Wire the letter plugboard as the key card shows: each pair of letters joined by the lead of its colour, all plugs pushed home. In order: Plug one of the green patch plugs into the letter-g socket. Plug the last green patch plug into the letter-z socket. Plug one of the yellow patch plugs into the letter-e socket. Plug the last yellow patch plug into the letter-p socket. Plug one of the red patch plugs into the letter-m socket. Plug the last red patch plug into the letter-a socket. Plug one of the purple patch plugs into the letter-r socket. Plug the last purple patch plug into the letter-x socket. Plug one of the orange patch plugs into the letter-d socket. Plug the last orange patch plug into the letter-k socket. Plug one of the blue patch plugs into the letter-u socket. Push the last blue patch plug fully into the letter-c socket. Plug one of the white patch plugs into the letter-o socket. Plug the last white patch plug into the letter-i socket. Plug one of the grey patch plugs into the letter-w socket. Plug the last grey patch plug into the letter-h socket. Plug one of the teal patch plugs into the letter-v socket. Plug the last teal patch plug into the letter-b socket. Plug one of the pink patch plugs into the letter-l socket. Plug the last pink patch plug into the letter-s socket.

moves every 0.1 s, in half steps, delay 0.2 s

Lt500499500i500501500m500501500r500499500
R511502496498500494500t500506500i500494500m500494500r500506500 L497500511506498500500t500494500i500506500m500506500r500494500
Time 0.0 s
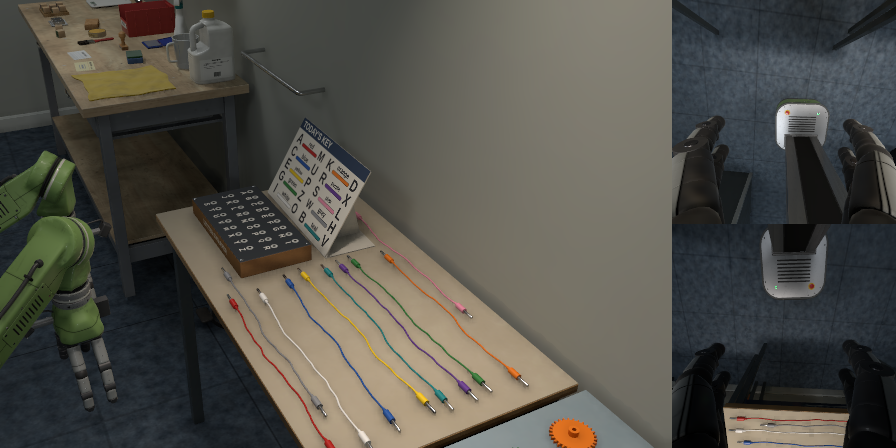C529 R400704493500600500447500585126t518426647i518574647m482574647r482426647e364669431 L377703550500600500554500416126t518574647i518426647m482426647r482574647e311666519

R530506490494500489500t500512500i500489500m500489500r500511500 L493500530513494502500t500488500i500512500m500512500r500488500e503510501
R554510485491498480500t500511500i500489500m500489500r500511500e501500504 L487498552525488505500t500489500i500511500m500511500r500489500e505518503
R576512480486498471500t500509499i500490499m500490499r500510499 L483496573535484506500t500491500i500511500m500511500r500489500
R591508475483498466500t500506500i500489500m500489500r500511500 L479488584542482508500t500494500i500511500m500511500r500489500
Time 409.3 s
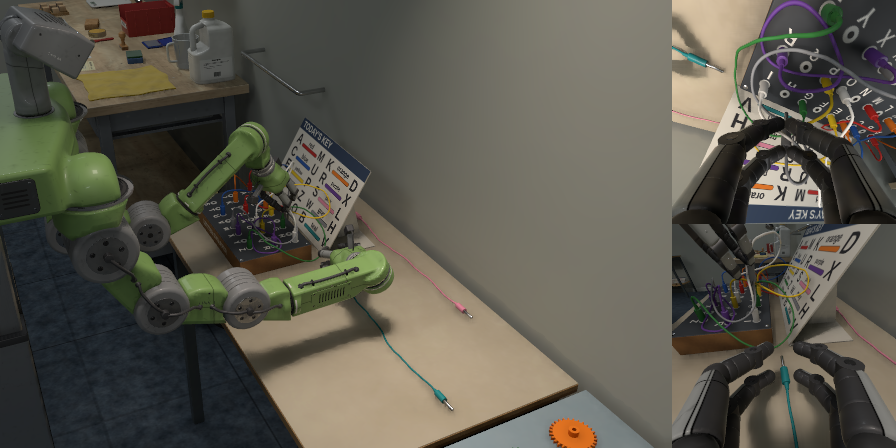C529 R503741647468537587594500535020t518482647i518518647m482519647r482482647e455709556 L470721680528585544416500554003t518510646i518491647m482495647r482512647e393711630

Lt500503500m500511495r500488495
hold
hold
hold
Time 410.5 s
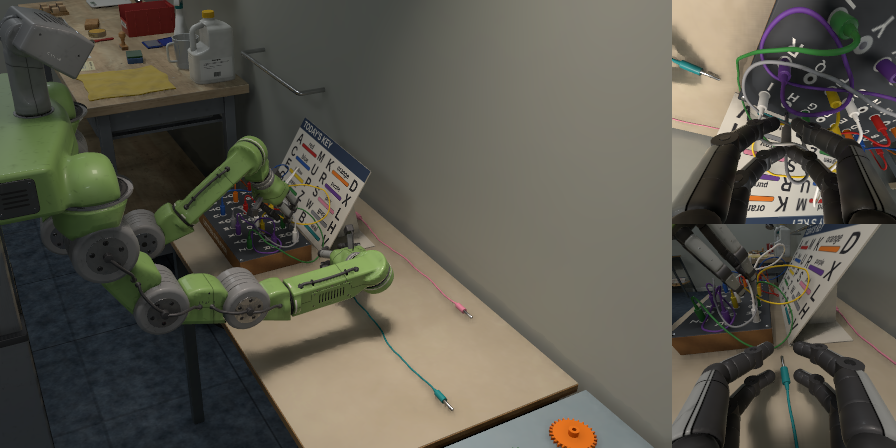C529 R503741647468537587594500535020t518482647i518518647m482519647r482482647e455709556 L470729679530584546416500554011t518515647i518488647m482495647r482512647e389716627

hold
hold
hold
hold
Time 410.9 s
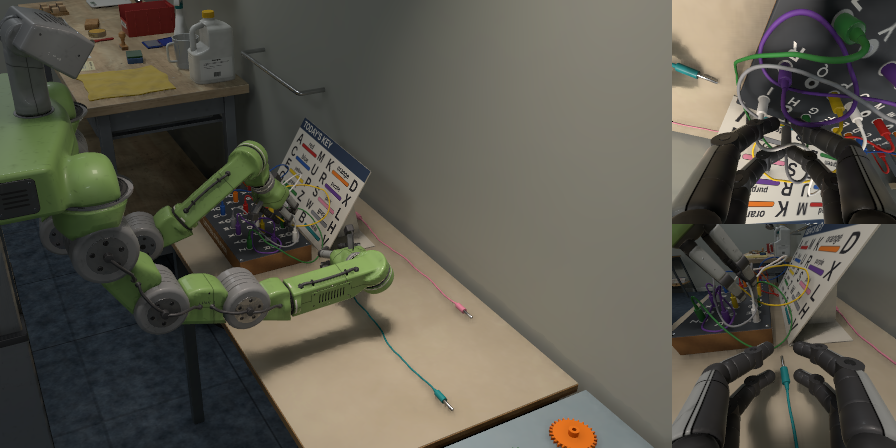C529 R503741647468537587594500535020t518482647i518518647m482519647r482482647e455709556 L471730679530583547416500554011t518515647i518488647m482495647r482512647e389717627

L497488499
L497476499501500497500
L497460499503500497500
L497448499507502496500
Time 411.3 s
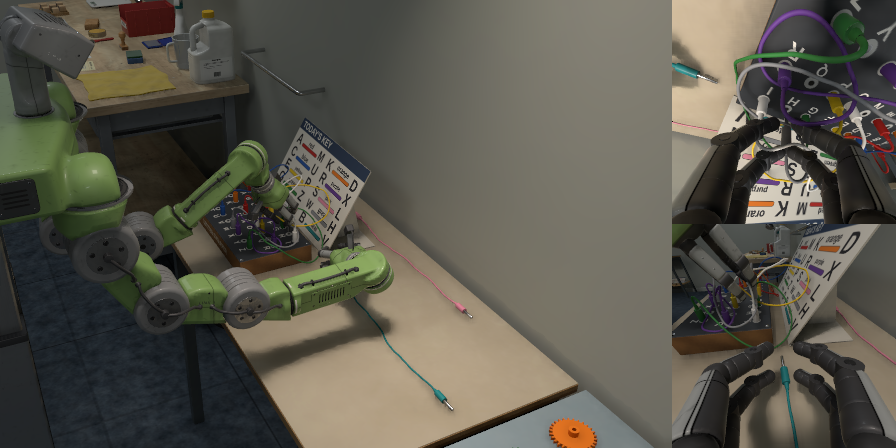C529 R503741647468537587594500535020t518482647i518518647m482519647r482482647e455709556 L470728679530583547416500554011t518515647i518488647m482495647r482512647e390716627

L498442501514504491500
L498442501517506486500
L498442501522508483500
L498444501527510481500
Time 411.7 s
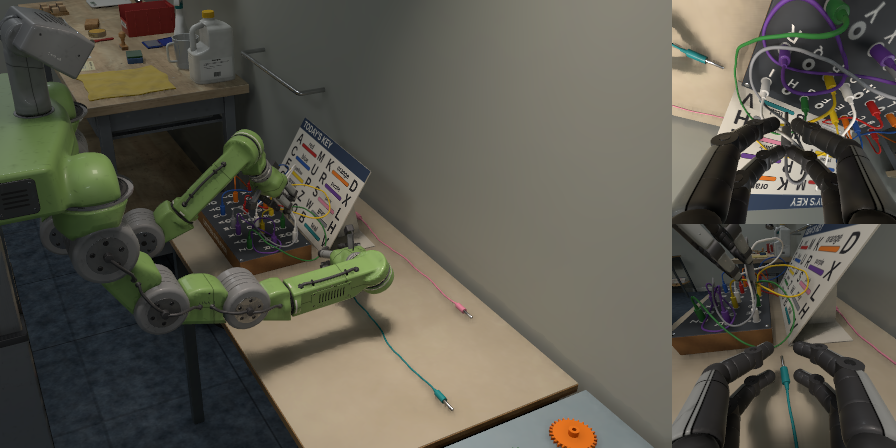C529 R504741647468537587594500535020t518482647i518518647m482519647r482482647e455709556 L471717679535578552417500556011t518515647i518487647m482495647r482512647e390715627

L499454503527510481500
L499464504524510482500
L499476503519508486500
L499486503513506489500
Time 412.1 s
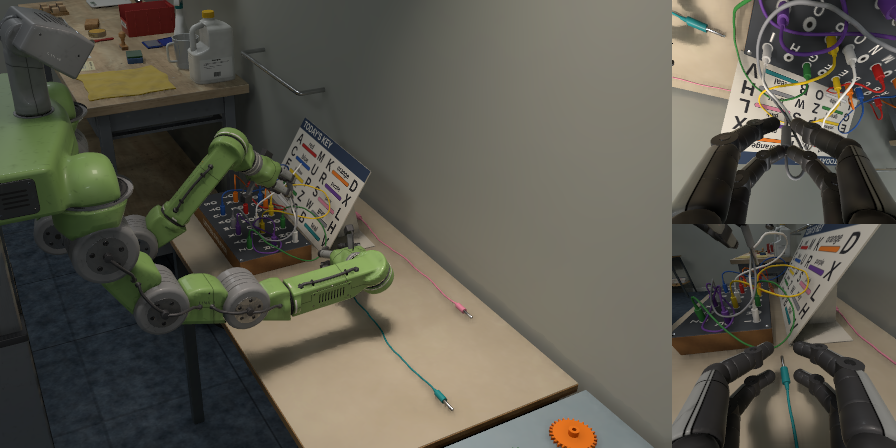C529 R503741647468537587594500535020t518482647i518518647m482519647r482482647e455709556 L471706680549562562421501562011t518515647i518487647m482495647r482511647e385720624

L500494500
hold
L497498499
hold
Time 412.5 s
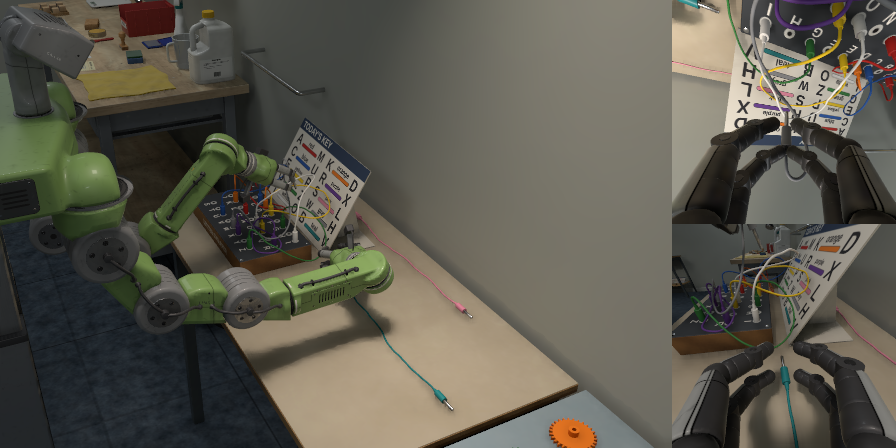C529 R503741647468537587594500535020t518482647i518518647m482519647r482482647e455709556 L471703681555554564424500565011t518515647i518487647m482495647r482511647e383722623

hold
L491498497494504506500
L484496495487506512500
L477496493479508519500
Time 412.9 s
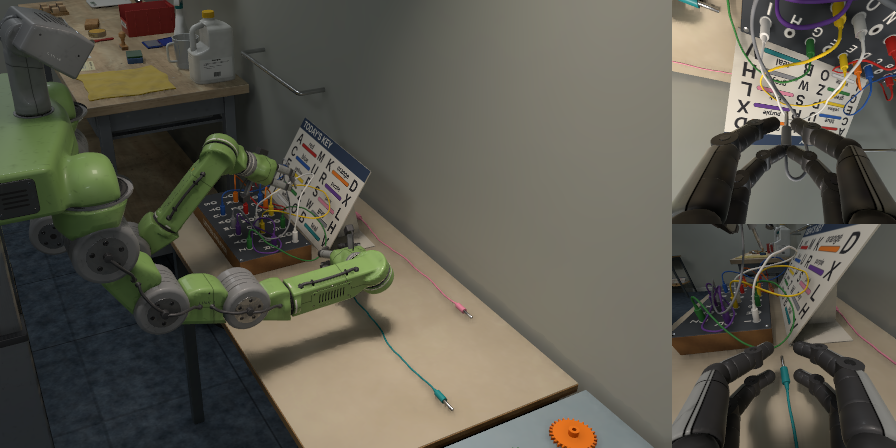C529 R503741647468537587594500535020t518482647i518518647m482519647r482482647e455709556 L470703680554558561425500566011t518515647i518487647m482495647r482511647e383721624

L474498490472514526500
L470500491471520528500
L468504493472524530500
L469514495474528531500
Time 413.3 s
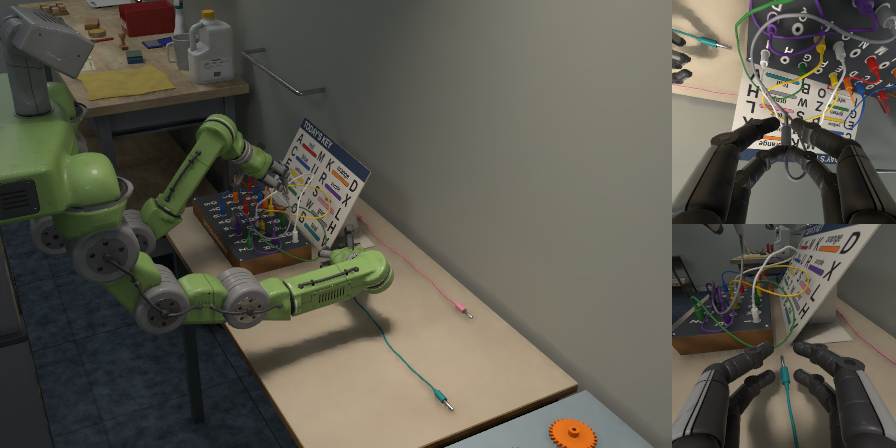C529 R503741647468537587594500535020t518482647i518518647m482519647r482482647e455709556 L465704678549574546431500573011t518515647i518487647m482495647r482511647e385712628

L475524500479532528500
L489540504488530516500
L503552510495524506500
L516556512503514497500
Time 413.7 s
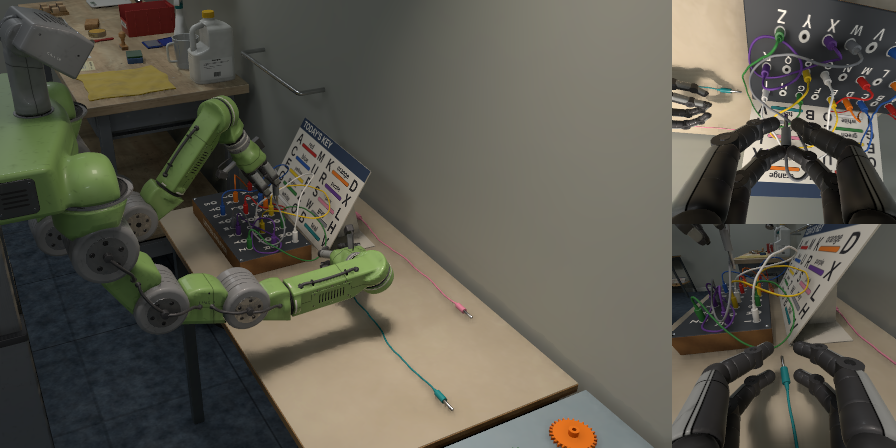C529 R503741647468537587594500535020t518482647i518518647m482519647r482482647e455709556 L461710677541588525449500586011t518515647i518487647m482495647r482511647e385706632

L523552514505504490500
L525546511507500487500
L523534512507498489500
L518522509504498492500
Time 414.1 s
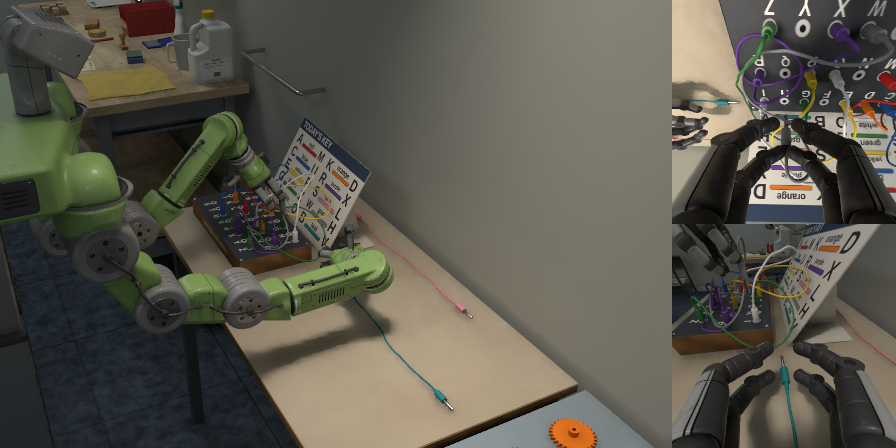C529 R503741647468537587594500534020t518482647i518518647m482519647r482482647e455709556 L466722681547585524454500589011t518515647i518487647m482495647r482511647e384714633

R497498499 L513514507503498495500
Le503514501
hold
hold
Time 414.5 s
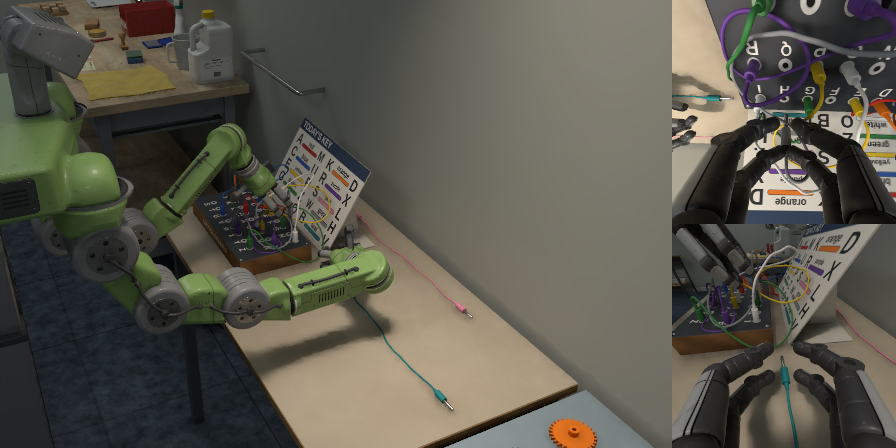C529 R503741647468537587594500535020t518482647i518518647m482519647r482482647e455710556 L469725682549583526453500588011t518515647i518487647m482495647r482511647e384717632

L499500498
L499496498
L497480499
L497460499501500497500
L499438498501496497500
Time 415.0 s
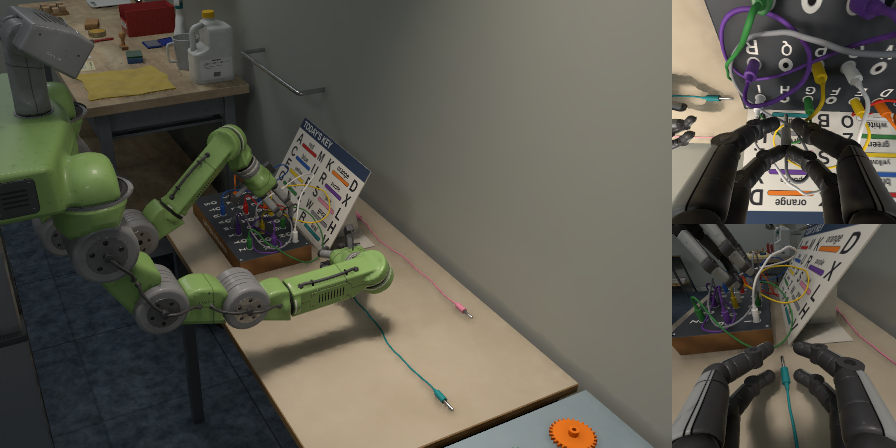C529 R503741647468537587594500535020t518482647i518518647m482519647r482482647e455709556 L469725682549583526453500588011t518515647i518487647m482495647r482511647e384717633

L499420498501494497500
L497408499503492495500i500498500
L497404499502488493500
L497402499506482492500e532458507
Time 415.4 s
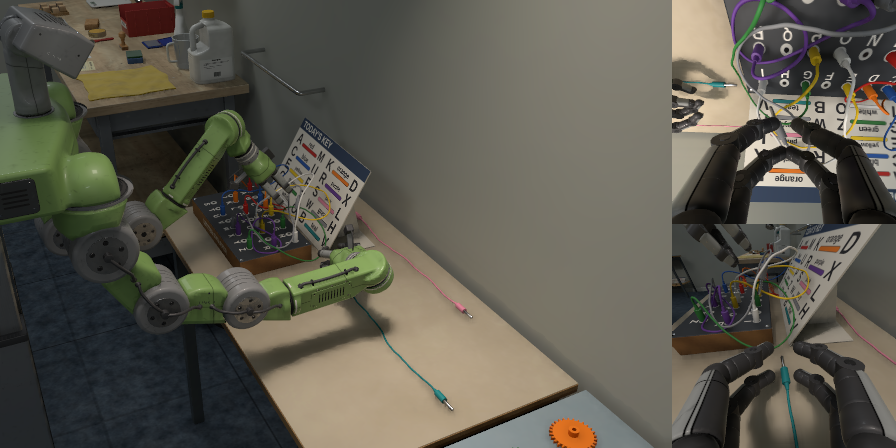C529 R503741647468537587594500535020t518482647i518518647m482519647r482482647e455709556 L469711682550582529451500587011t518515647i518487647m482497646r482508646e388709634

L498400501509476489500
L498404507510468486500
L497408509510462486500
L495420512508464491500
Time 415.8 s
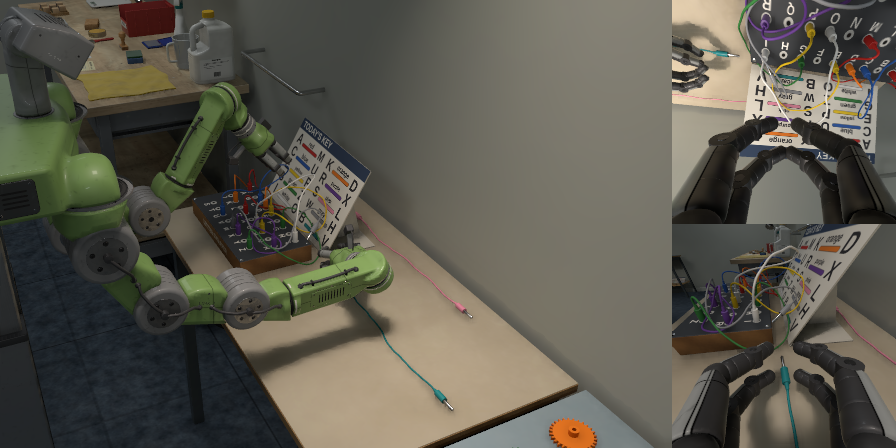C529 R503741647468537587594500535020t518482647i518518647m482519647r482482647e455710556 L469689683551576540438500578013t518515647i518486647m482497646r482509646e394700635

L494434514505472496500
L488482521502484499500
L478532524497496503500
L475574521492500507500
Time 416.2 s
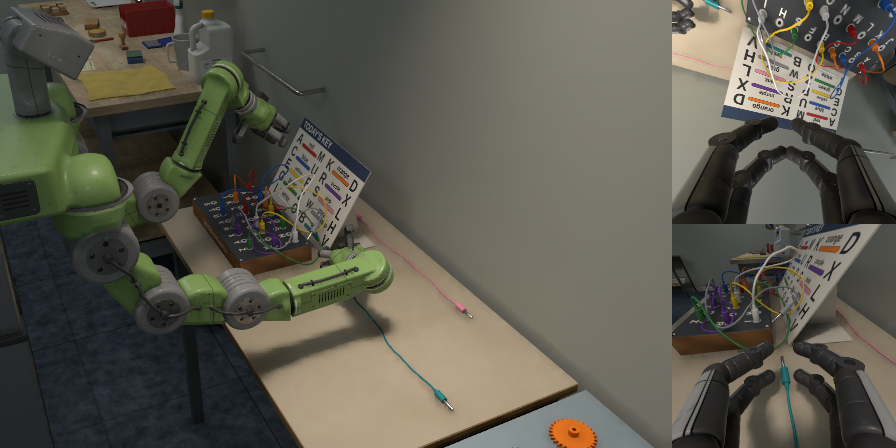C529 R503741647468537587594500535020t518482647i518518647m482519647r482482647e455710556 L468674687544571555421501562013t518515647i518486647m482497646r482509646e399693635

L477592514490502507500
L492602496488502510500
L506600479487502511500
L519596467487500511500
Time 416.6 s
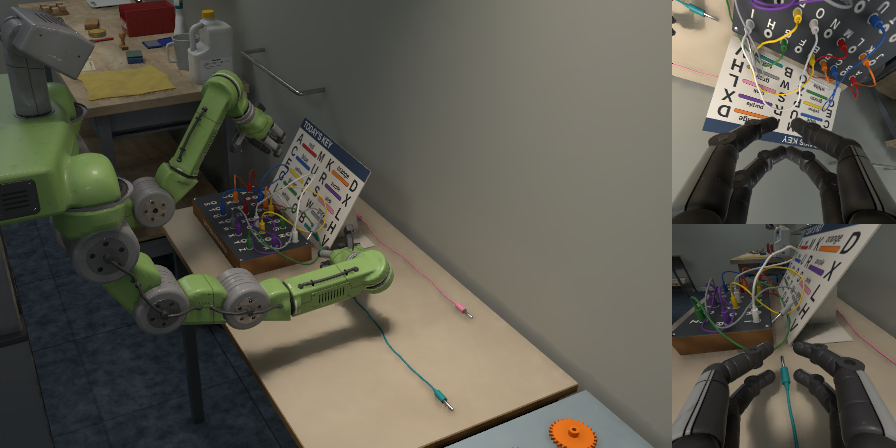C529 R503741647468537587594500535020t518482647i518518647m482519647r482482647e455710556 L463691690540577550421501562013t518515647i518486647m482497646r482509646e393702635

L525594461487500511500
L525582465488500510500
L519570473492500507500
L510552484495502504500
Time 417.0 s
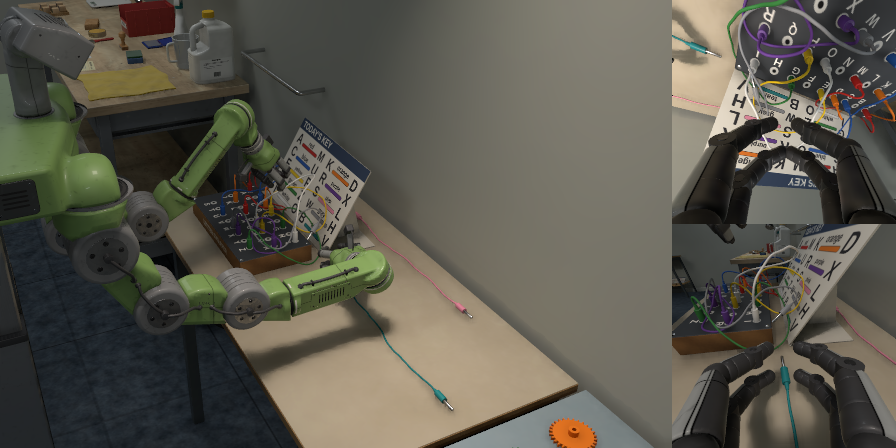C529 R503741647468537587594500535020t518482647i518518647m482519647r482482647e455710556 L468712683533584542422500562013t518515647i518486647m482497646r482509646e392707631

L504536492
L501516496
hold
hold
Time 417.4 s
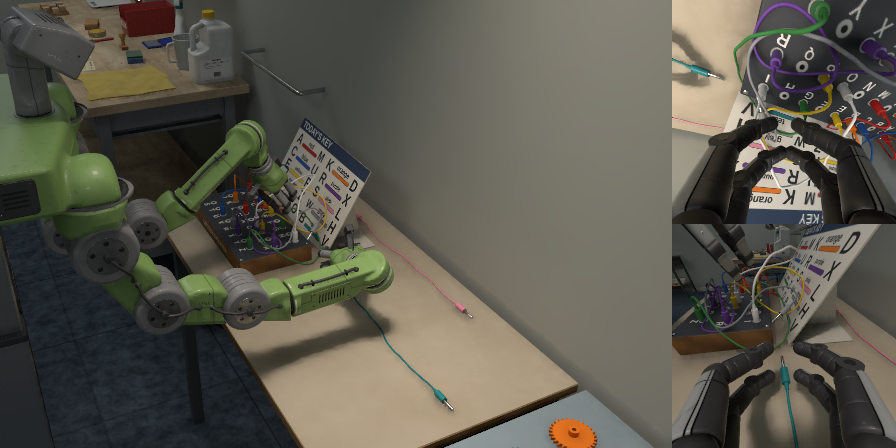C529 R503741647468537587594500535020t518482647i518518647m482519647r482482647e455710556 L470723681531587539422500563013t518515647i518486647m482497646r482509646e391710630

hold
Lt500507500i500496499
Le510506505
Lt500505500i500496500
Li500496500
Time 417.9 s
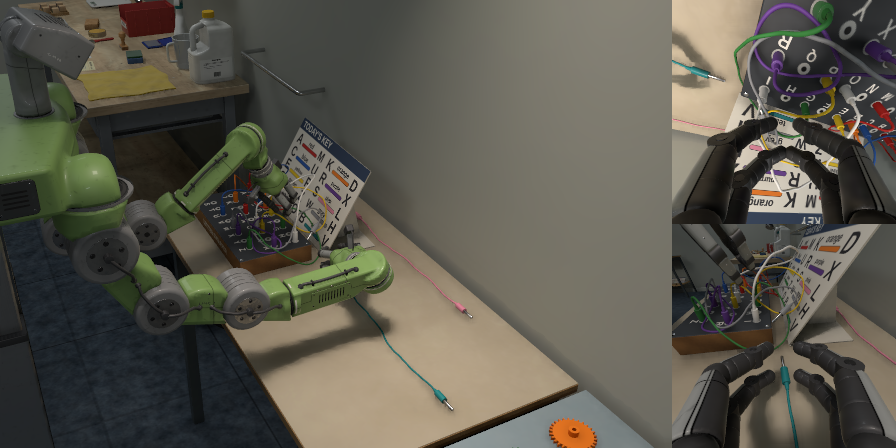C529 R503741647468537587594500535020t518482647i518518647m482519647r482482647e455710556 L470723680531586539422500563021t518520647i518483646m482497646r482509646e391711630

hold
hold
hold
hold
hold
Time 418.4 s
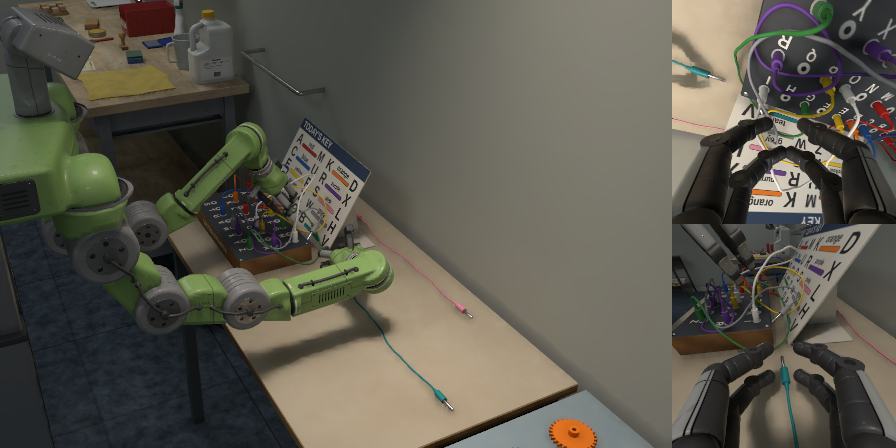C529 R503741647468537587594500535020t518482647i518518647m482519647r482482647e455710556 L470723680531586539422500563026t518521647i518479646m482497646r482509646e391711630

L506500506
L516500516500502500500
L525502526500504500500
L531502530499506498500
L534504533499506498500
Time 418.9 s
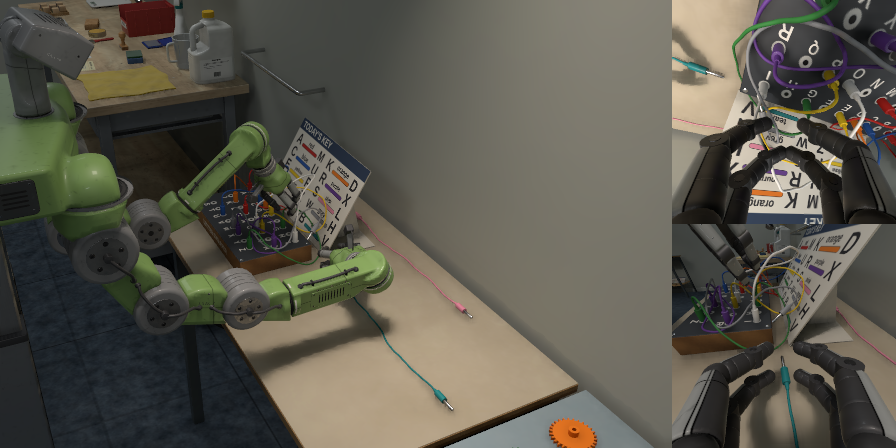C529 R503741647468537587594500534020t518482647i518518647m482519647r482482647e455710556 L474723684532587539423500564026t518521647i518479646m482497646r482509646e394710632

L534504535500504500500
L534506533
L532510534501502497500
L531518532
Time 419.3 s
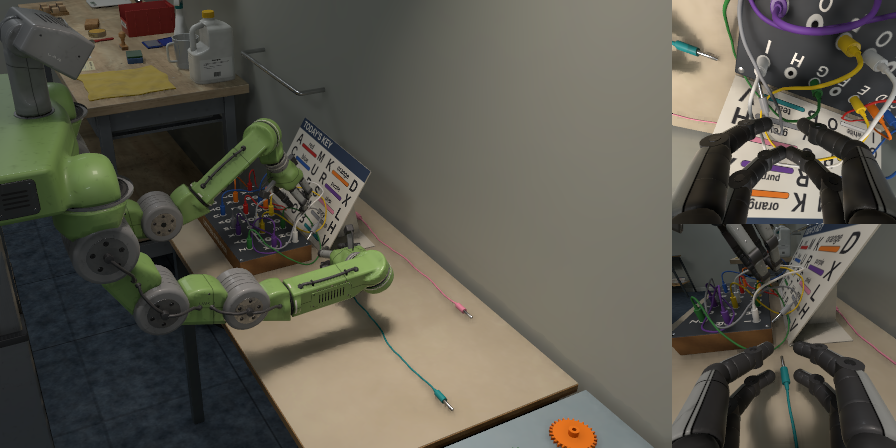C529 R503741647468537587594500534020t518482647i518518647m482519647r482482647e455710556 L482725691532587537425500566026t518521647i518479646m482497646r482509646e400707637

L528524529
L522524522500502500500
L514522517
L507518508
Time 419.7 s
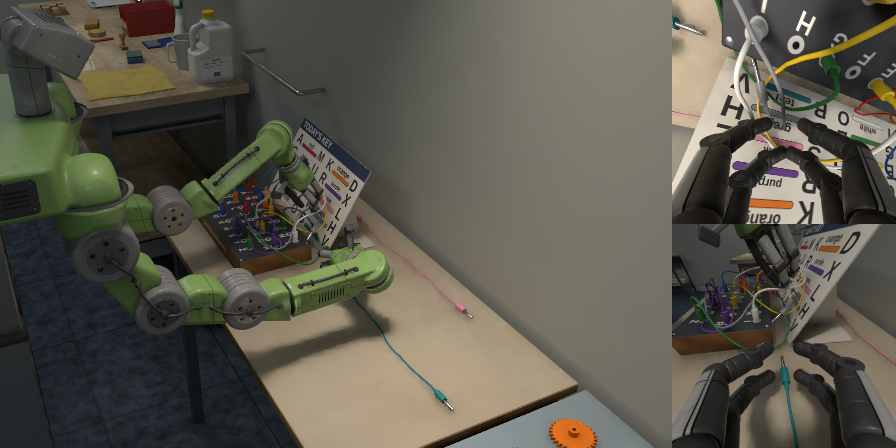C529 R503741647468537587594500534020t518482647i518518647m482519647r482482647e455710556 L488730698533587536426500567026t518521647i518479646m482497646r482509646e405706641

L503514503501500497500
L501506502
hold
hold
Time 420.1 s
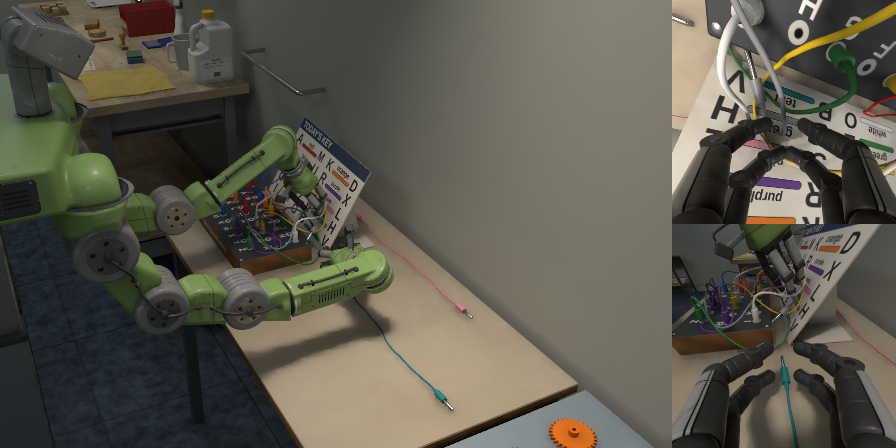C529 R503741647468537587594500535020t518482647i518518647m482519647r482482647e455710556 L489733699534587536426501567026t518521647i518479646m482497646r482509646e405707642

hold
Lt500495500i500504500m500503501r500496501
hold
Lt500495500i500504500r500495500
Lt500495500i500504500r500492499
Lt500495500i500504500r500491498
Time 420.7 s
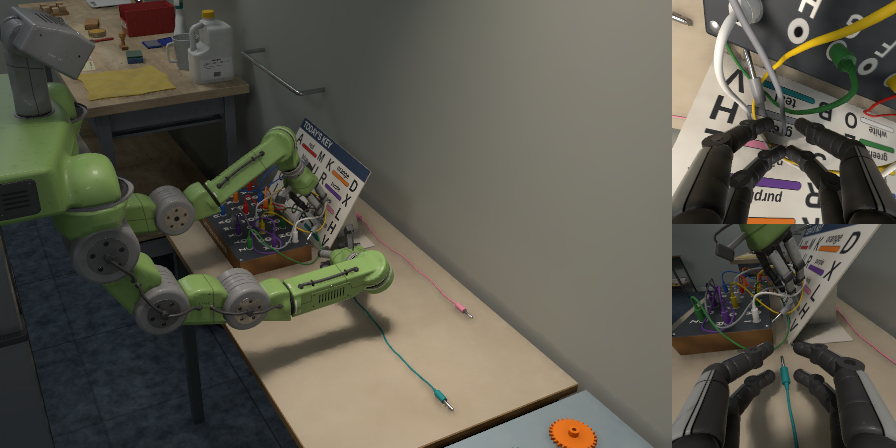C529 R503741647468537587594500535020t518482647i518518647m482519647r482482647e455710556 L489733699534587537426501567019t518517647i518482646m482496648r482509648e405707642

Lt500495500i500504500
Lt500490497i500504500
Lt500488495i500508497
Li500508497
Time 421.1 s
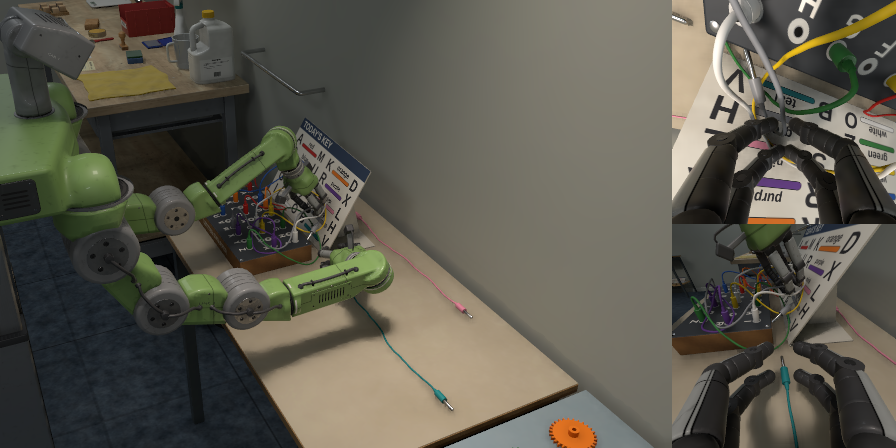C529 R503741647468537587594500535020t518482647i518518647m482519647r482482647e455710556 L489733699534587537426501567008t518510646i518487646m482495649r482507649e405707642

Lt500495498i500508497
Li500508497
hold
Li500508496
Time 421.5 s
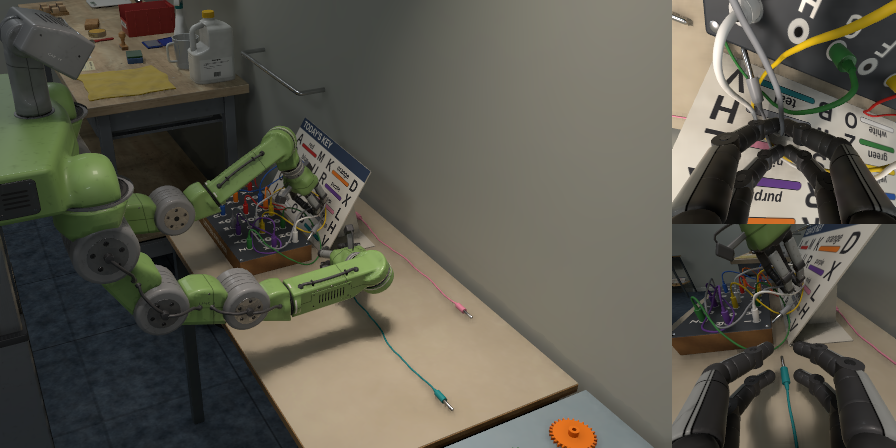C529 R503741647468537587594500535020t518482647i518518647m482519647r482482647e455710556 L489733699534587537426501567000t518503643i518491645m482495649r482507649e405707642

hold
hold
Li500508496
hold
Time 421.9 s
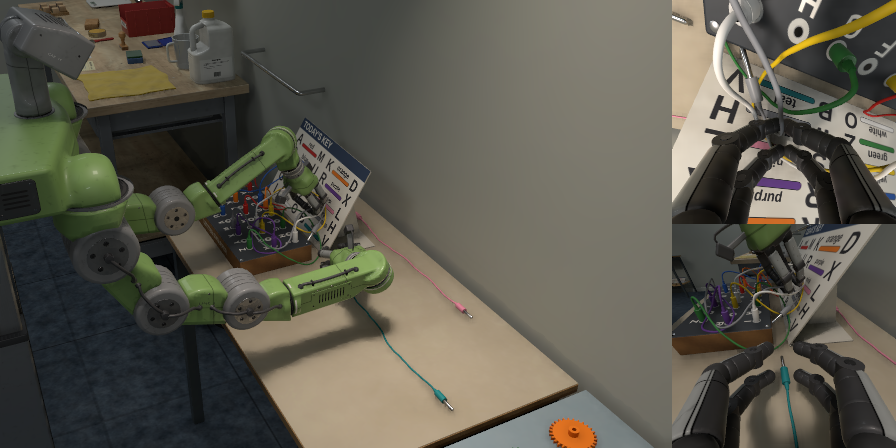C529 R503741647468537587594500535020t518482647i518518647m482519647r482482647e455710556 L489733699534587537426501567000t518503644i518491645m482495649r482507649e405707642

hold
L494492495
L489482493
L482470491502500499500
L477464486503500497500
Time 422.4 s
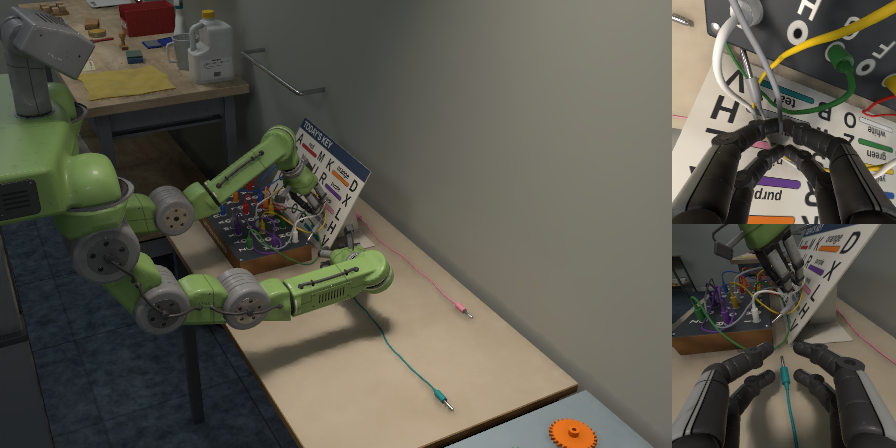C529 R503741647468537587594500535020t518482647i518518647m482519647r482482647e455710556 L488730699534587537426501567000t518503644i518491645m482495649r482507649e404706641

L471456480503500497500
L466448477503500497500
L463446476505500496500
L462448472506500494500
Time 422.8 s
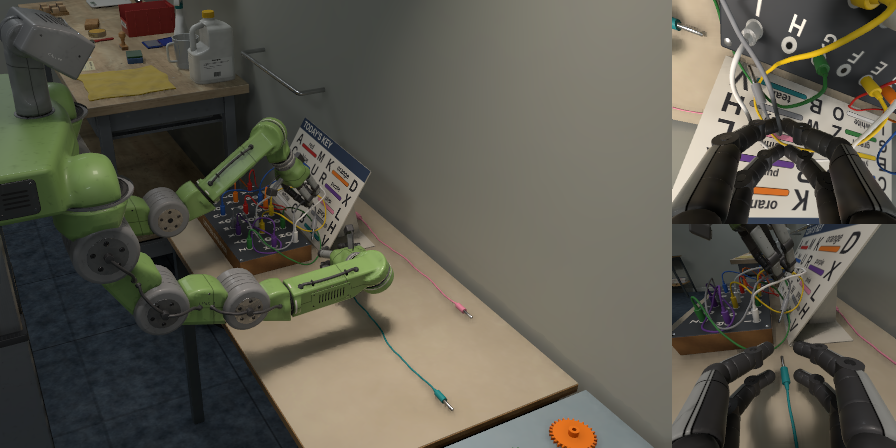C529 R503741647468537587594500535020t518482647i518518647m482519647r482482647e455710556 L483722695536585539426501567000t518503644i518491645m482495649r482507649e401707639

L463450470506500494500i500508496
L464450467506500494500
L464450467507500496500
L466450465509498495500
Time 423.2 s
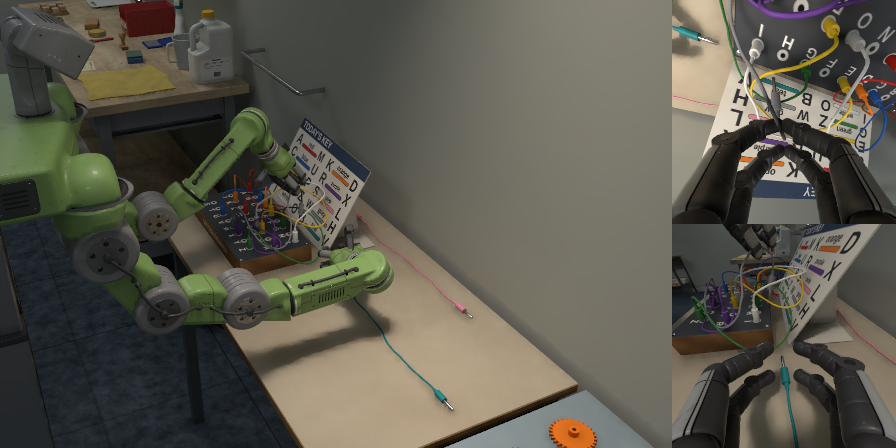C529 R503741647468537587594500535020t518482647i518518647m482519647r482482647e455710556 L475711689540581543426501567000t518503644i518492644m482495649r482507649e395707635

L467452462508498493500
L470452459508500493500
L472452457508500493500
L475454455508500493500
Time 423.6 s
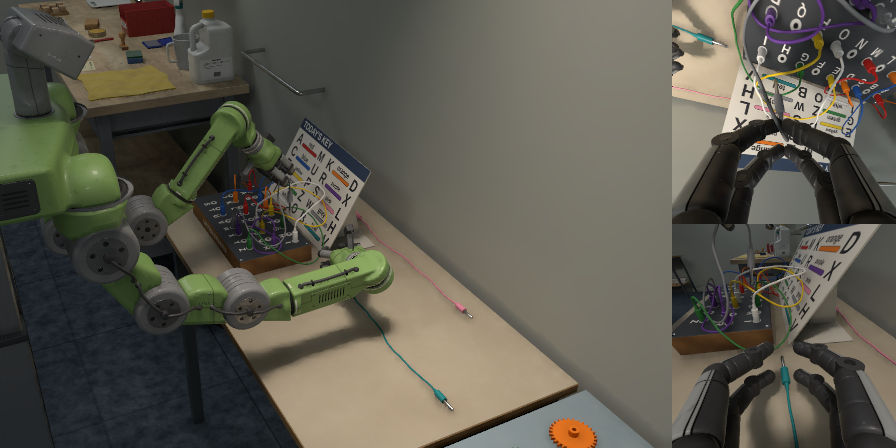C529 R503741647468537587594500535020t518482647i518518647m482519647r482482647e455710556 L468701682544575548426500567000t518503644i518491644m482495649r482507649e390708630

L479454454506500494500
L482456451506500494500
L487464458505500496500
L492472467503500497500
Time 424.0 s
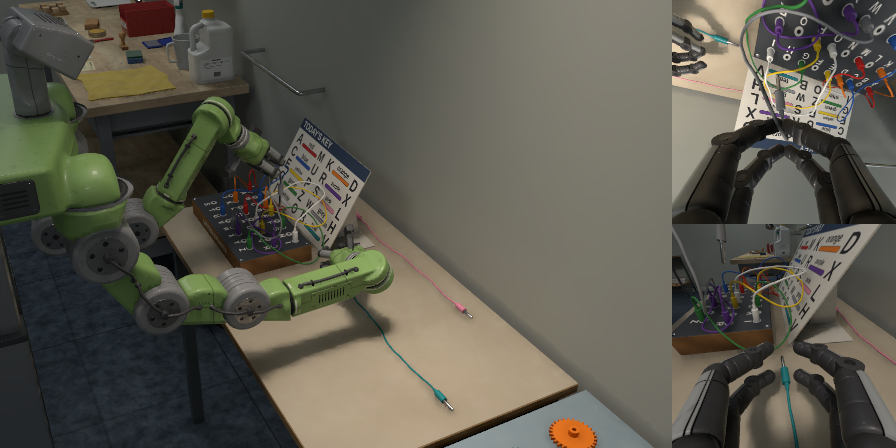C529 R503741647468537587594500535020t518482647i518518647m482519647r482482647e455710556 L464691672548570553426501567000t518503644i518492644m482495649r482507649e387707625

L496484480
L498494492502500499500
hold
hold
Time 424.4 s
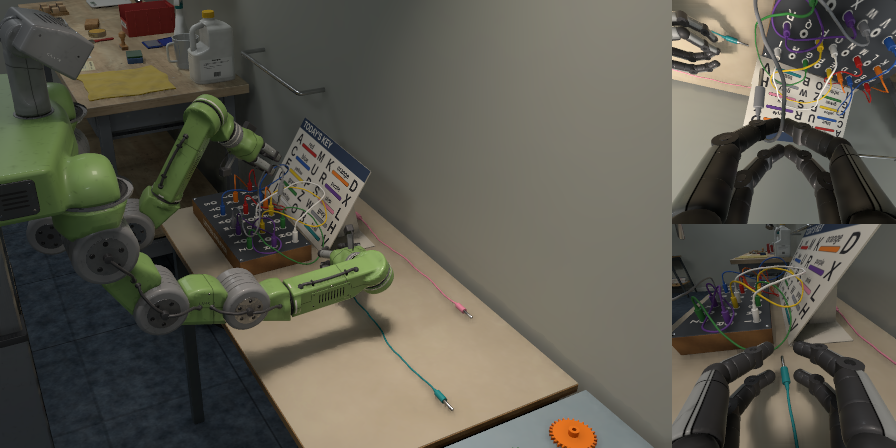C529 R503741647468537587594500535020t518482647i518518647m482519647r482482647e455710556 L463687667549568554426500567000t518503644i518492644m482495649r482507649e387706623

hold
hold
hold
hold
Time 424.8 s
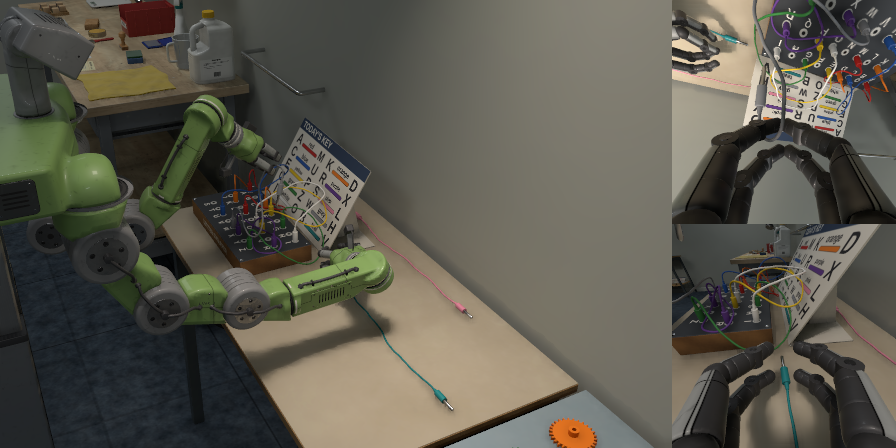C529 R503741647468537587594500535020t518482647i518518647m482519647r482482647e455710556 L463687667549568554426500567000t518503644i518492644m482495649r482507649e387706623

hold
hold
hold
hold
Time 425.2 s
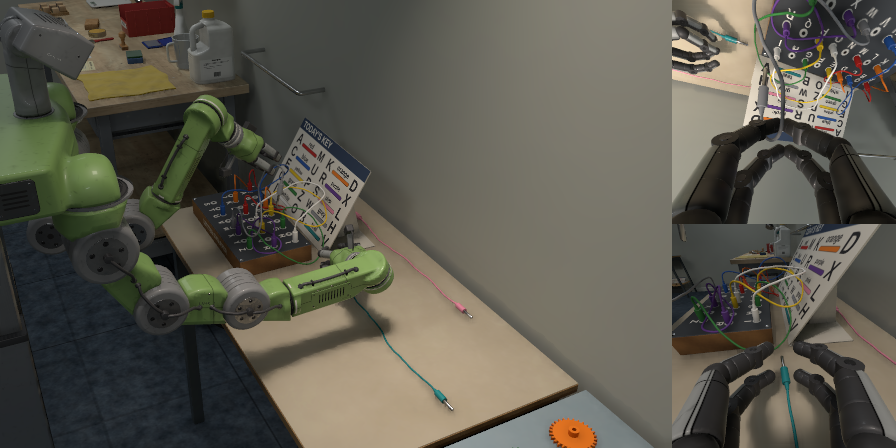C529 R503741647468537587594500535020t518482647i518518647m482519647r482482647e455710556 L463687667549568554426500567000t518503644i518492644m482495649r482507649e387706623

hold
hold
hold
hold
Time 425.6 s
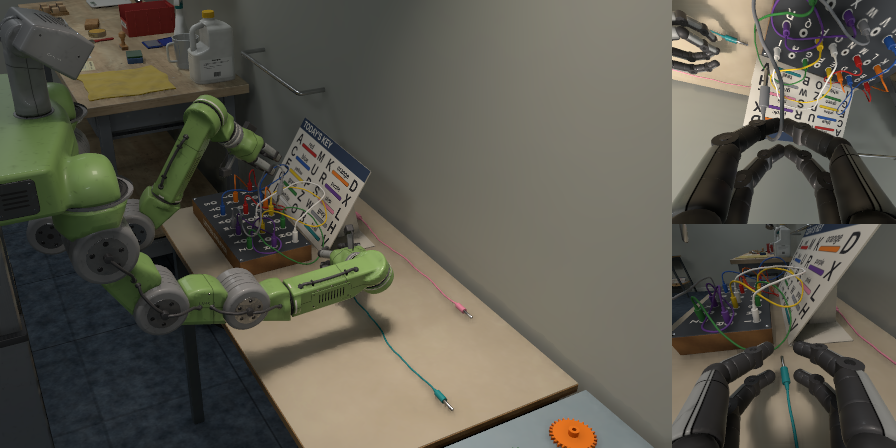C529 R503741647468537587594500535020t518482647i518518647m482519647r482482647e455710556 L463687667549568554426500567000t518503644i518492644m482495649r482507649e387706623

hold
hold
hold
L501500491500498500500
